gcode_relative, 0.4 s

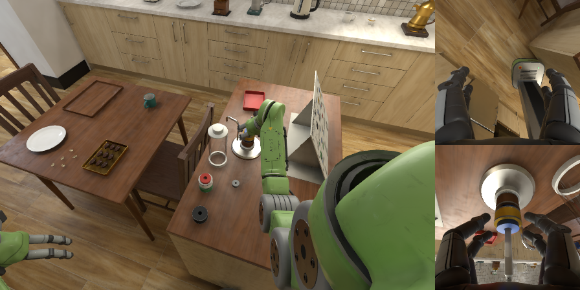R 597 -464 117, 48 -13 -87, 26 97 0, 57, tips 18 -37 146, 18 37 146, -18 37 146, -18 -37 146. L 416 307 201, 0 0 -100, 0 -100 0, 126, tips 18 74 147, 18 -74 147, -18 -74 147, -18 74 147. Base. Head -28 50. Camera 102 -37 796, 57 -30 -77, -47 -88 0

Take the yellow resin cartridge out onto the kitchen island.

T1 G91 G1 X9.7 Y-2.5 Z-19.0 A0.0 B0.0 C0.0 S57.6
